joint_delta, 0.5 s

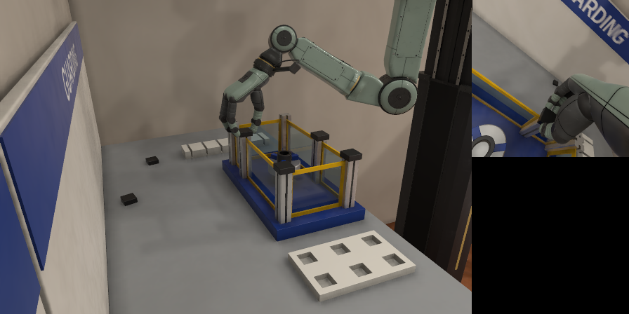R joints 21 -4 126 16 -88 -23, 502 -80 180, 1 -1 -100, 99 12 1, 31, tips 20 29 149, 27 79 150, 5 79 150, -16 73 145. Torso joints 804. Base. Camera 742 873 532, -20 -89 -41, -97 23 -4

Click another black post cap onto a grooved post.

R500499498500502499504t500497500i500502500m500502500r500502500 B500500500
